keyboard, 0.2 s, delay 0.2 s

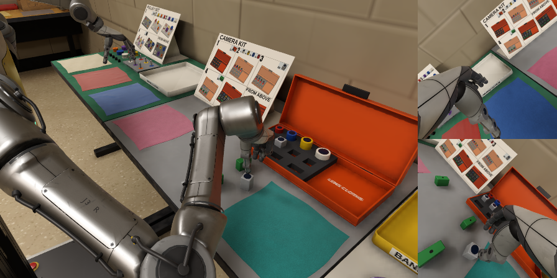R 122 502 630, 2 100 0, 58 -1 82, 48, tips 13 19 134, 26 83 135, 6 83 135, -11 43 71. L -389 405 1228, 0 100 0, -85 0 -53, 104, tips 9 10 133, 25 -112 135, 6 -113 135, -11 -113 131. Base. Camera 585, 0 56 83, 100 0 0

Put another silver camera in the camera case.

R> a2 f5 s1
